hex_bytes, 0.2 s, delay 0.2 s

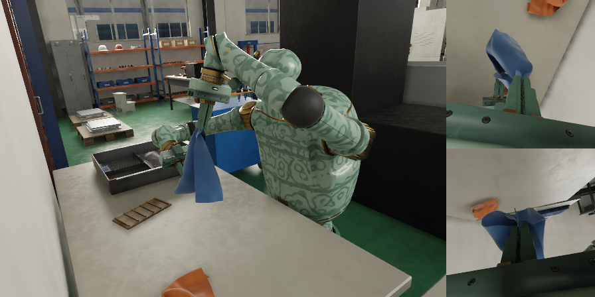R -144 404 906, 47 50 -73, 84 0 55, 3. L -72 201 804, -29 95 -10, -80 -30 -52, 3. Base. Camera 570, -2 32 95, 100 7 0

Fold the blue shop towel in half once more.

7647BA92D7FD6EF804FFF8648707A67C68377F7F90800800800
